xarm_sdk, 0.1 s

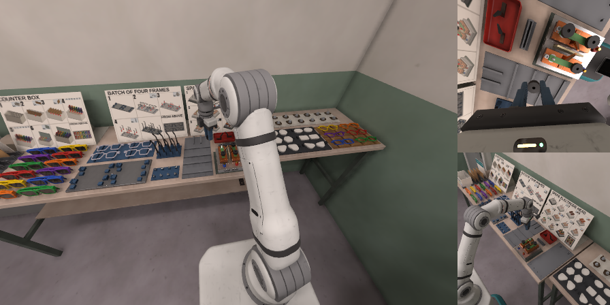R 627 134 129, 0 0 -100, -91 -42 0, 25. Base. Camera 4 136 616, 70 -12 -70, -17 -99 0
arm.set_servo_cartesian([626.6, 133.6, 129.3, 179.9, 0.3, -65.4])
arm.set_gripper_position(191)
base.move(0.0, 0.0, 0.0)

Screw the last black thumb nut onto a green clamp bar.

arm.set_servo_cartesian([609.5, 98.9, 126.6, 179.9, 0.3, -36.6])
arm.set_gripper_position(115)
